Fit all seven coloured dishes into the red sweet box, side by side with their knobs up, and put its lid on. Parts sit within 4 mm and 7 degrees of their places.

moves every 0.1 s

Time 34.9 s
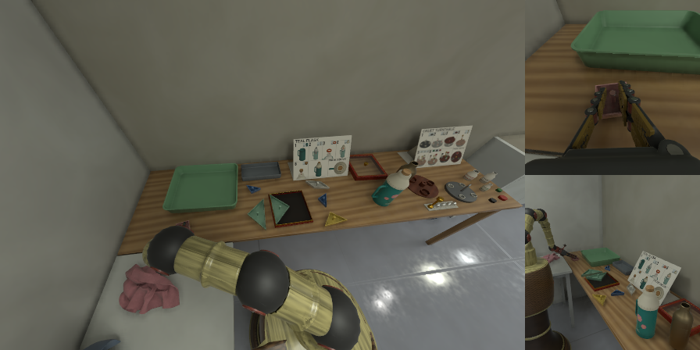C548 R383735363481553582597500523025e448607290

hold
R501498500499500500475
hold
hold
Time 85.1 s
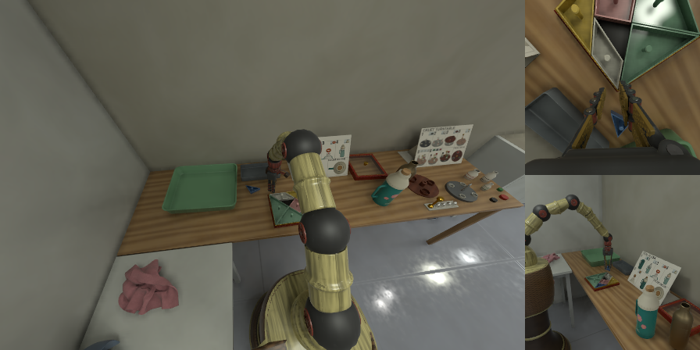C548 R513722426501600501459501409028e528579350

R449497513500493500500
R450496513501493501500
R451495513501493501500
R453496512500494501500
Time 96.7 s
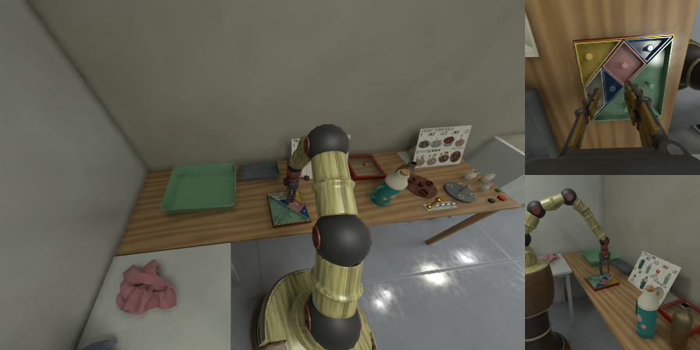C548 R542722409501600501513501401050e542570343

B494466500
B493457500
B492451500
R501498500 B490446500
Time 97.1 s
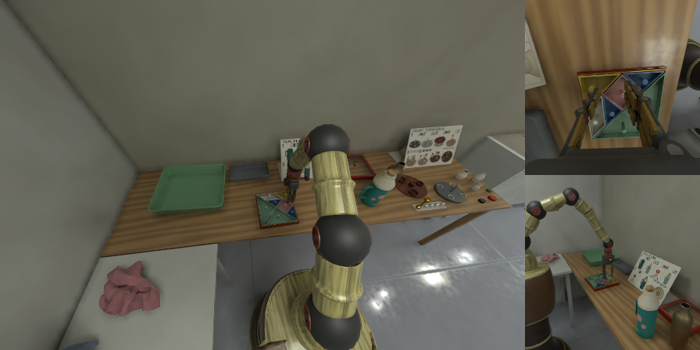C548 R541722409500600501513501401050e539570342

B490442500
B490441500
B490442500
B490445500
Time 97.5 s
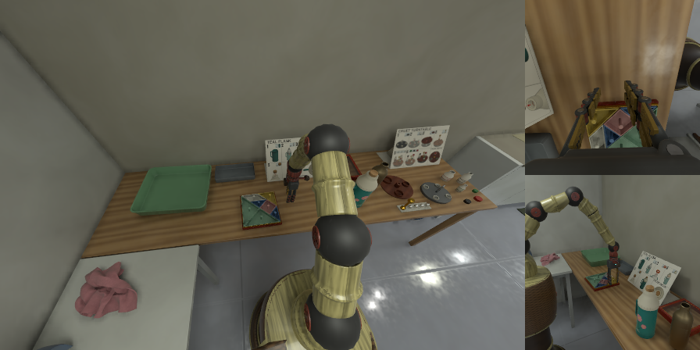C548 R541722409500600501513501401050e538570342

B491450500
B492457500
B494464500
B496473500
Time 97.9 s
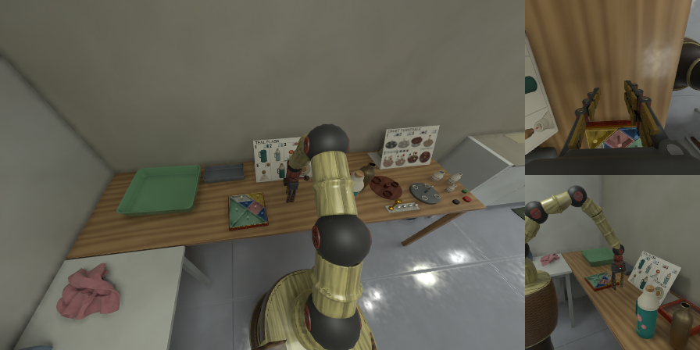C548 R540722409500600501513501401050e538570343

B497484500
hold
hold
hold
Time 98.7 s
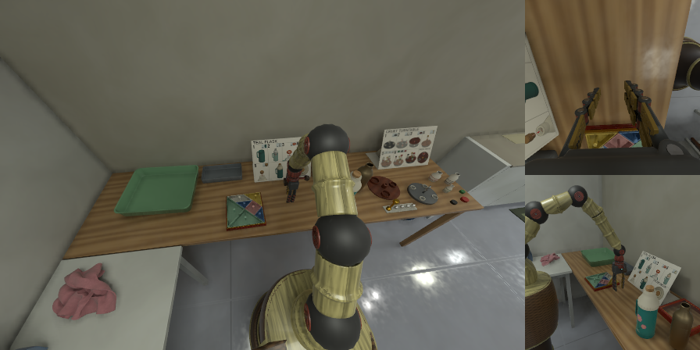C548 R541722409500600501513501401050e541570343

hold
R513497511501498497500
R527496523501495493500
R537495531502492489500
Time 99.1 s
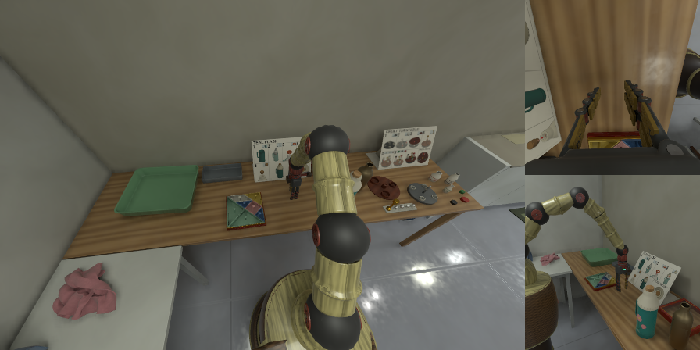C548 R548721416507600502518501402050e543572345

R541495535503490486500
R541494535504489485500
R540494534505489485500
R538493533506489484500
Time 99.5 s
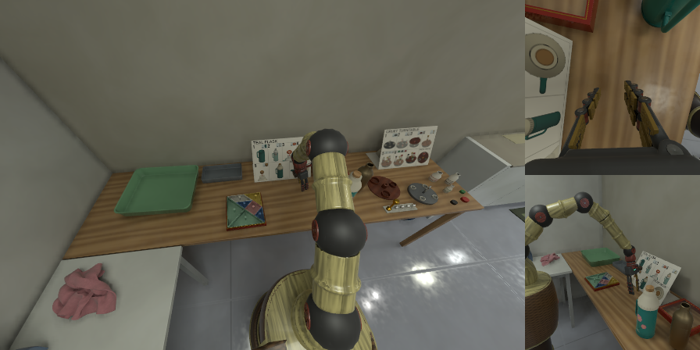C548 R566720431527596510534500406050e545578349

R537494532507489484500
R536494532508489484500
R536494531508489485500
R535494531508489485500
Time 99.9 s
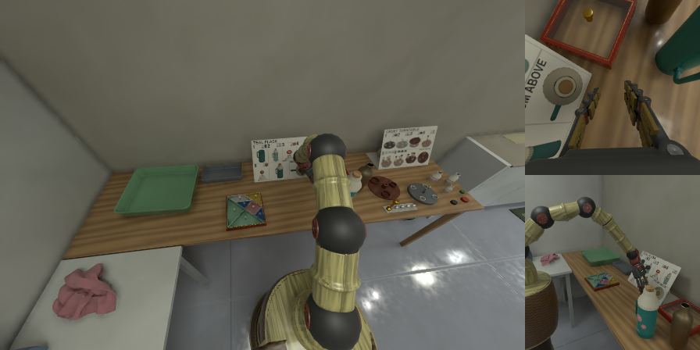C548 R582718445544586525549500413050e547584352

R535494532509489486500
R535494532510489486500
R537493532511488486500
R537493533511488487500
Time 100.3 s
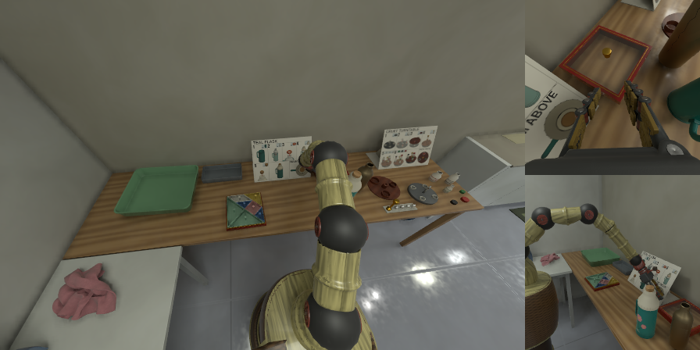C548 R598716460554572544563500422050e552592353

R538493535512489488500
R538493536512489489500
R538494534511490490500
R531493528509492492500
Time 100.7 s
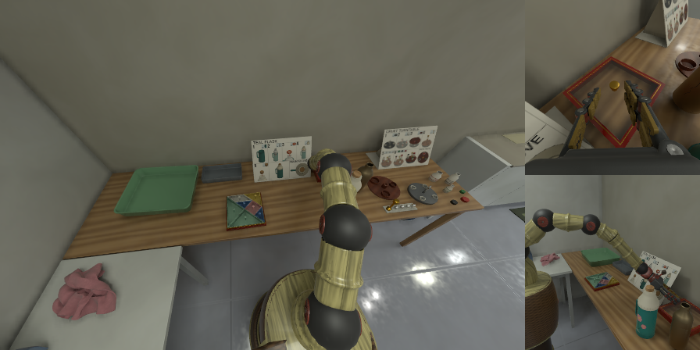C548 R615714475556556561574501432050e559605354

R522496519506495495500
R512499509
R503503501502499499500
R499502499
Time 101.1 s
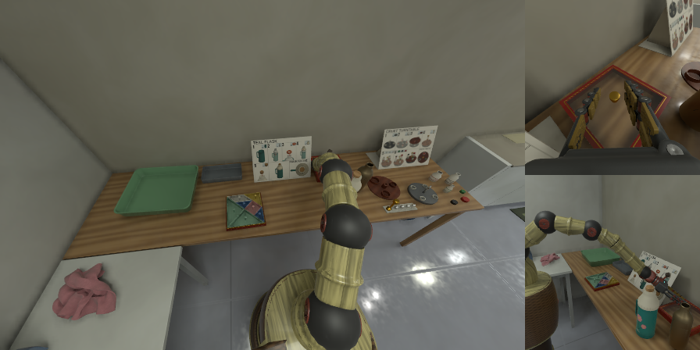C548 R619715479556551565576501435050e563612354

hold
hold
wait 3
R499497497
hold
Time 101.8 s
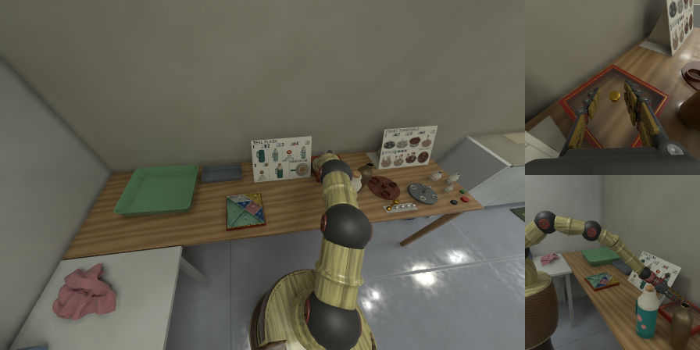C548 R619715479556551566576501435050e563612354

hold
hold
R506507505500501500500
R512517510500502500500
R511523509500502500500
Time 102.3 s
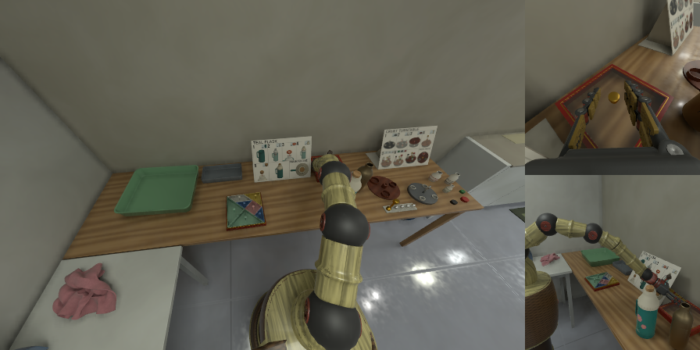C548 R622719482557551564575501434050e564618357

R507521506
R503515502
R501509500
R500503499
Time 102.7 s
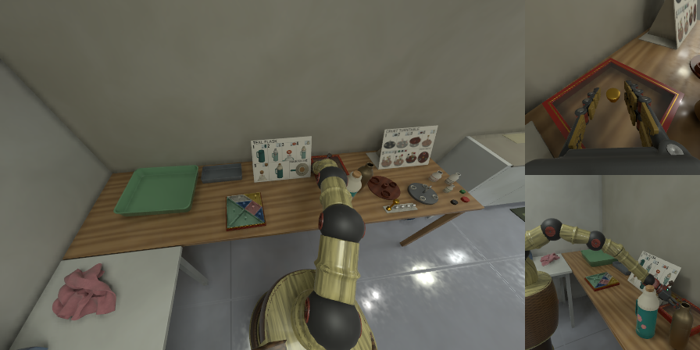C548 R624728484557551564574501433050e565626358

hold
hold
R500498499500500500460
R500498499500500500460
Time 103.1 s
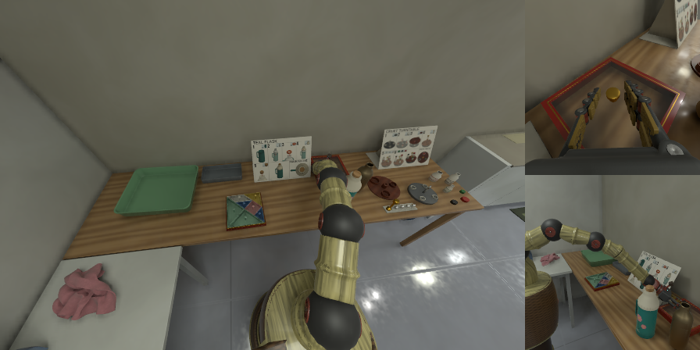C548 R624728484557551564574501433050e565627359

R499497498500500499460
hold
R499497498500500500460
R500498498500500500460
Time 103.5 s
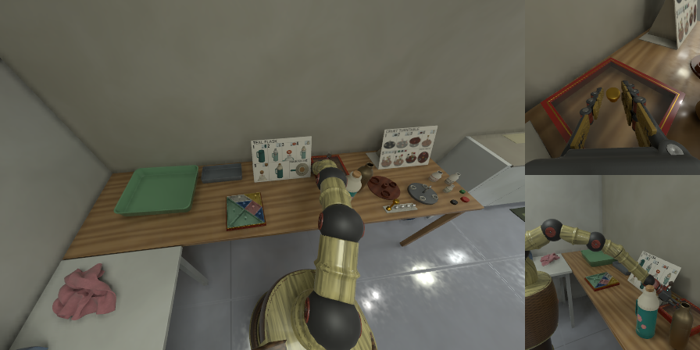C548 R624728484557551564574500433034e565627359

R500498498500500500466
hold
R499496498
R499487498
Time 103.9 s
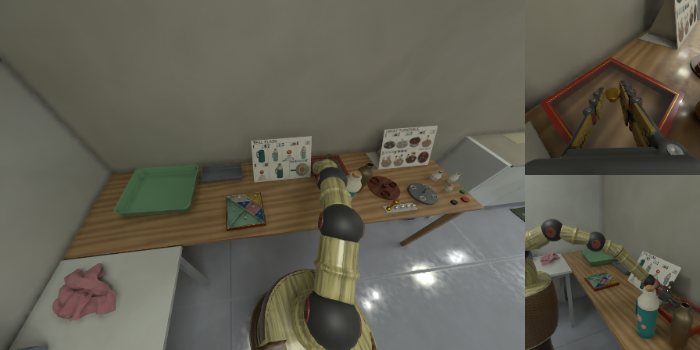C548 R624728484557551564574500433030e565627359

R499476498
R500468499
R499471498
R499482498
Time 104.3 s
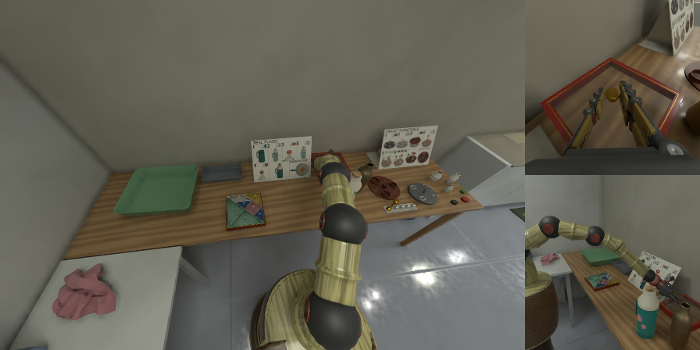C548 R624718484557551564574500433029e565618357

hold
R500498499
hold
hold
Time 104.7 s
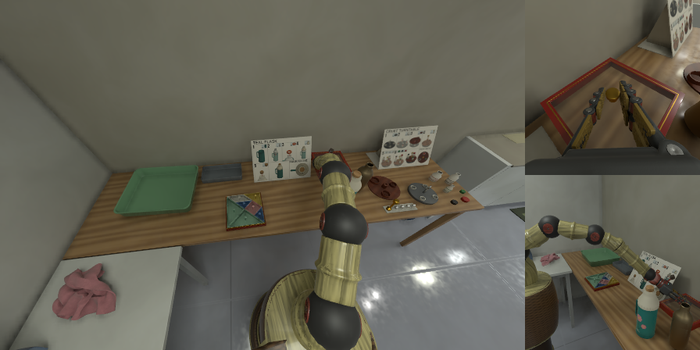C548 R624717484557551564574500433029e565617357

hold
R499495498
R499495498
hold
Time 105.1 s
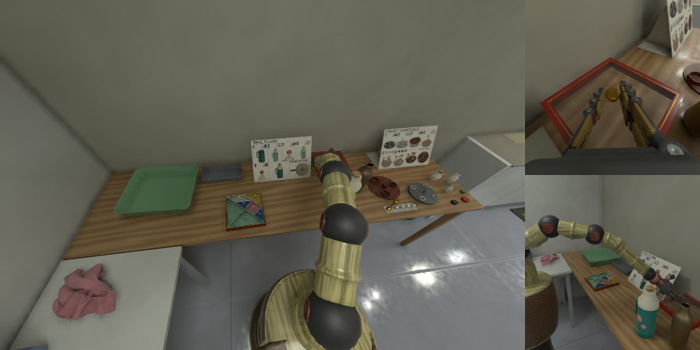C548 R624717484557551564574500433029e565617357

hold
hold
R500480499
R501462499
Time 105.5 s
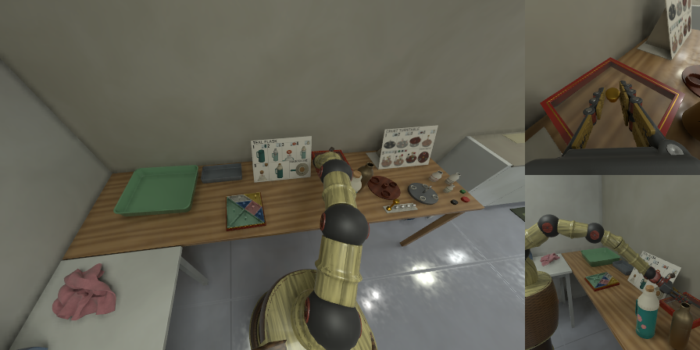C548 R624712484557551564574500433029e565615356

R501446500
R501444499
R500441499
R499442497
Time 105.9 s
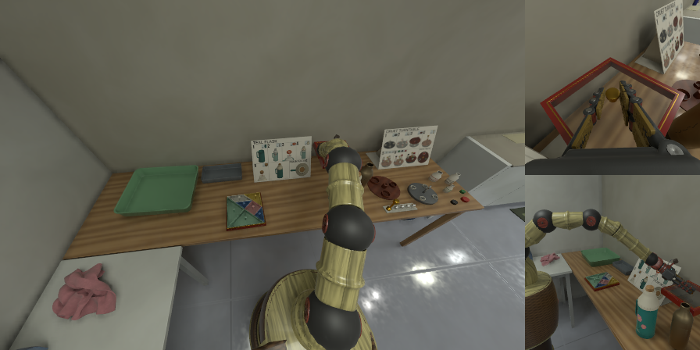C548 R625689484557551564574500433029e564598353

R496442496
R493442493
R487444488
R481448483
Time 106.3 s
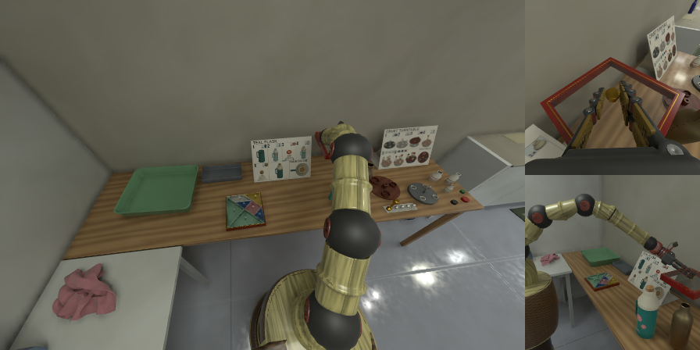C548 R621665481557551564575500433029e561580347

R473457476
R466468470
R460482465
R458492463
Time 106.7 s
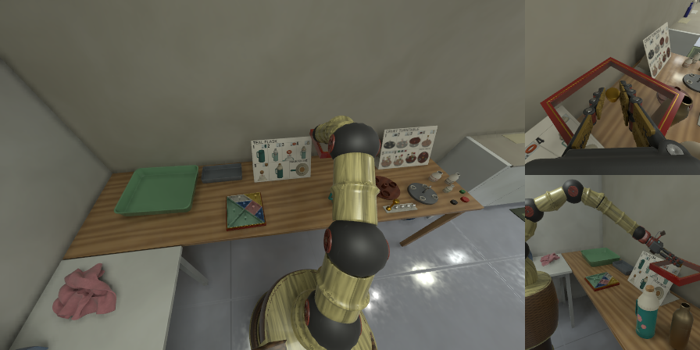C548 R606654468557551564575500433029e554565336

R457501464
R457505465
R456509466
R455511467
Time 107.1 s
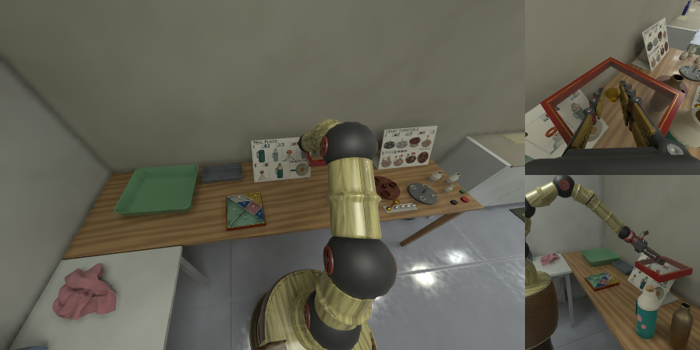C548 R587657454557551564574500433029e545558326

R454513469
R453513471
R452515474
R452517476
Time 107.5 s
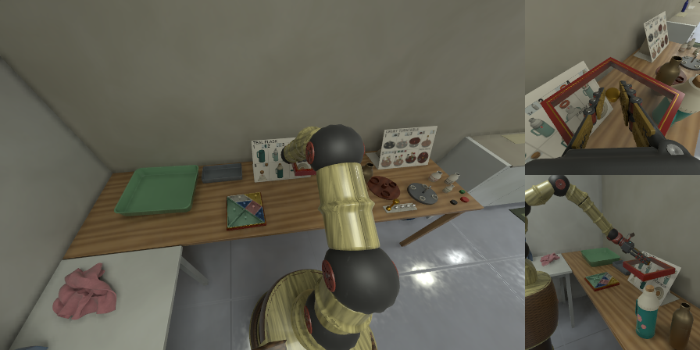C548 R567664443557551564574500433029e537557322

R452519477500499500500
R453520478
R454521477500499500500
R455521476
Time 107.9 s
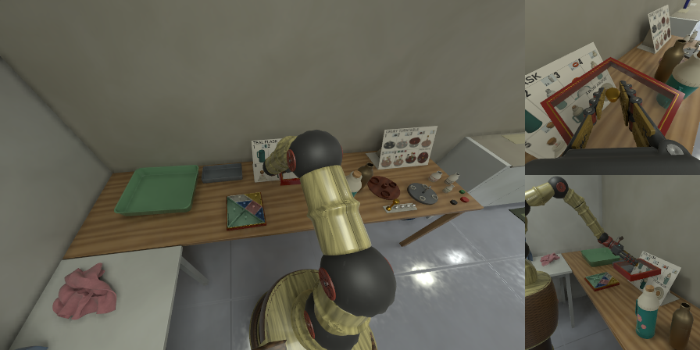C548 R547673433557551565575500434029e527559320

R455521476500499500500
R455520476
R455520477500499500500
R455520477500498500500
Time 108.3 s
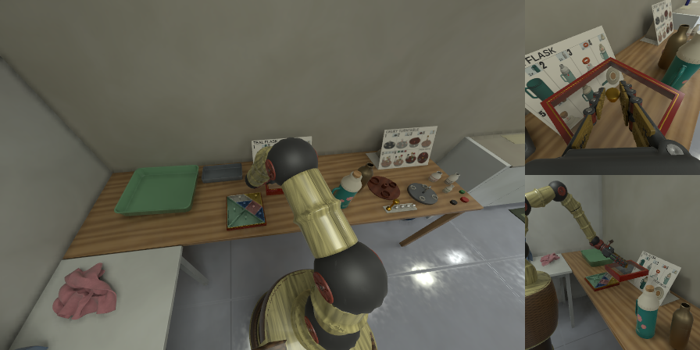C548 R526683424556550566576500435029e516563320

R454519477
R455517477
R455518476499499500500
R456518476
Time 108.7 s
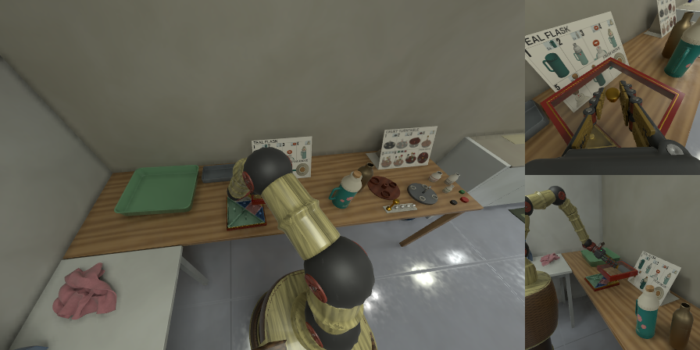C548 R506691414556551566577500436029e503569318

R457519475500498501500
R456519475
R457520475500499500500
R458522476500499500500
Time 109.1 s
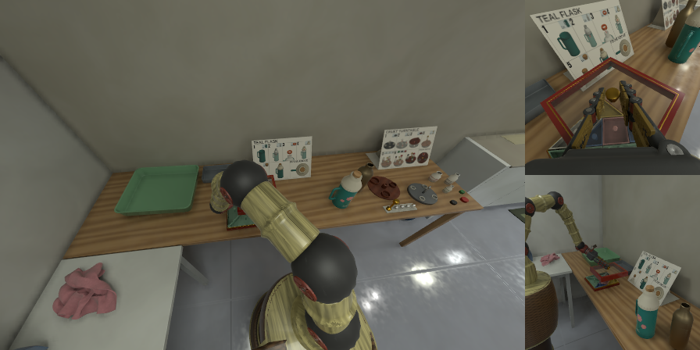C548 R487701403554551567578500437029e490576316

R459523477
R462524478
R473523483
R484520489
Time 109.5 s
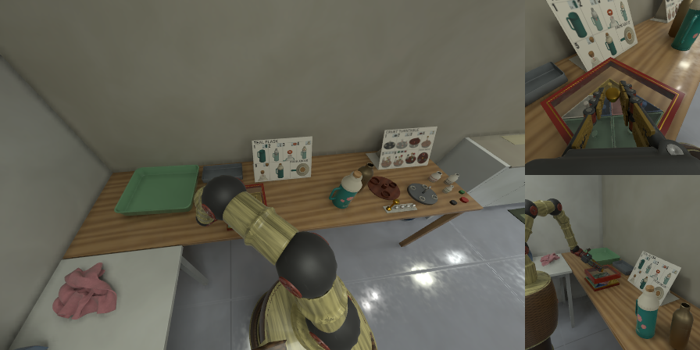C548 R472712395554551567578500437029e479586313

R494514495
R499508499
R501502500
R501499499
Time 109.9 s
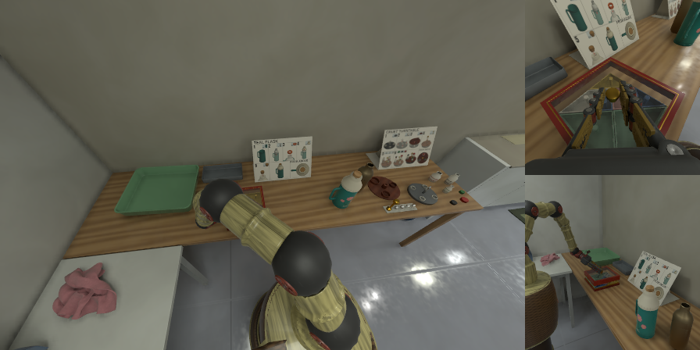C548 R471716394554551567578500437029e476590313

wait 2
R501498499
hold
R502498500
R503499501
hold
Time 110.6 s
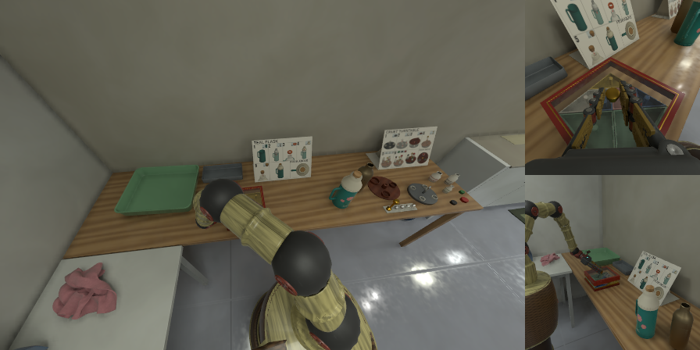C548 R471716395554551567578500437029e476590314

hold
R501498499
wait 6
R500501498500499500500
R498505498
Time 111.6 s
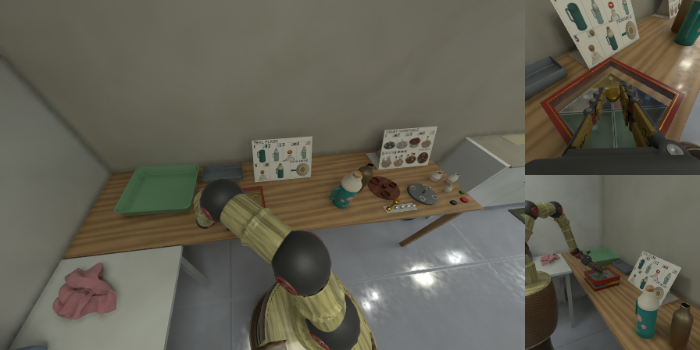C548 R471717395553551567578500438029e476590314

R498507498
R500508499
R501508500500499500500
R502508499
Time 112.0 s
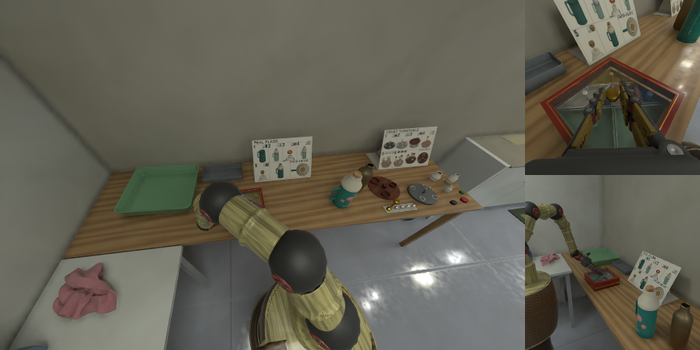C548 R471721395553551568579500438029e474594315

R501507499
R501506499
hold
R501499499
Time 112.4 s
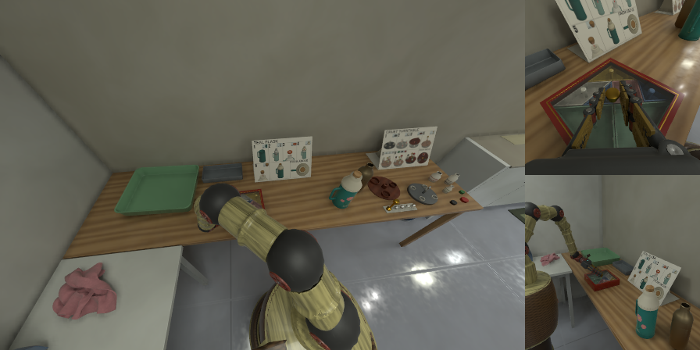C548 R470724395553551568579500439029e473596315

hold
hold
R501499499500500500521
hold
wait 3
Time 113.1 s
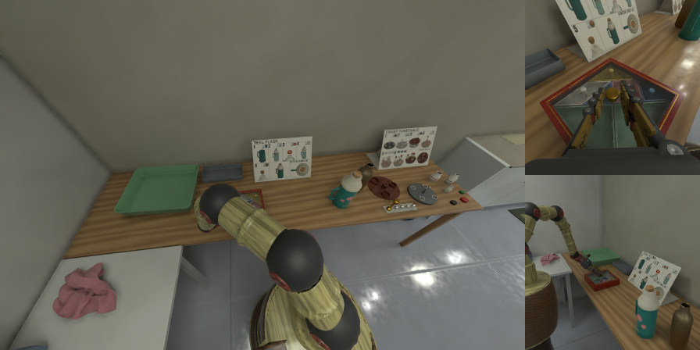C548 R470724395553551568579500439035e473597315

hold
hold
hold
R501491498
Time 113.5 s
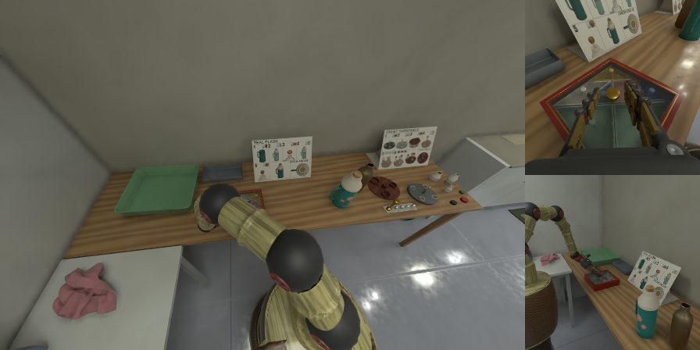C548 R470724395553551568579500439050e473597315

R499478497
R495466492500500500520
R491461485
R487461481
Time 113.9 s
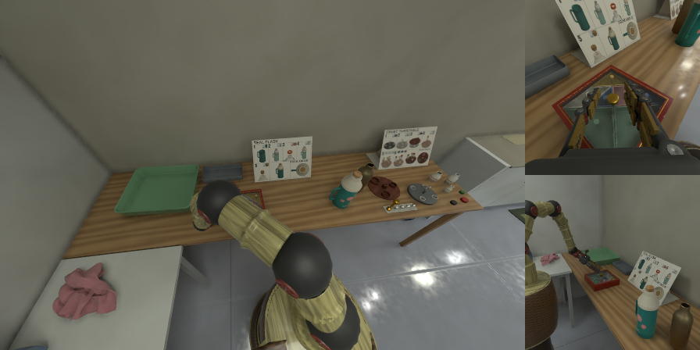C548 R468712391552551568579500439050e475587310

R485465479
R487472482
R491480487
R496488492
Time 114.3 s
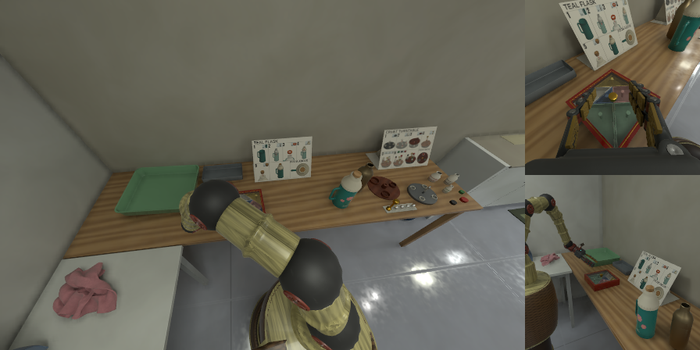C548 R462700384552551568579500439070e476578304

hold
hold
R501498499
hold
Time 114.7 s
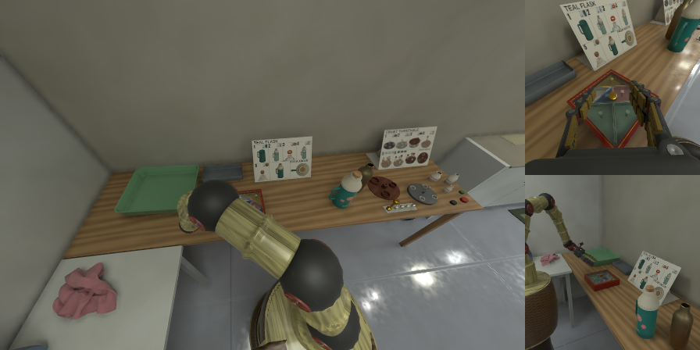C548 R461699383553551568579500439070e475578303

R501498499
hold
hold
hold
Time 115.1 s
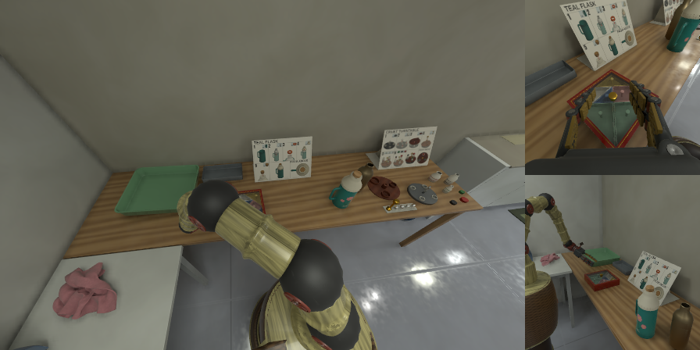C548 R461699383553551568579500439070e475578303

hold
hold
hold
hold
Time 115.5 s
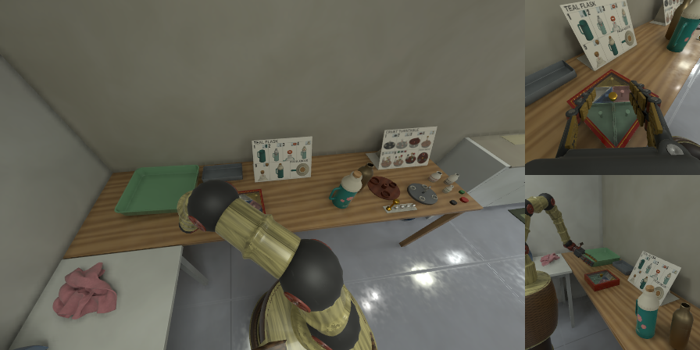C548 R461699383553551568579500439070e475578303

done
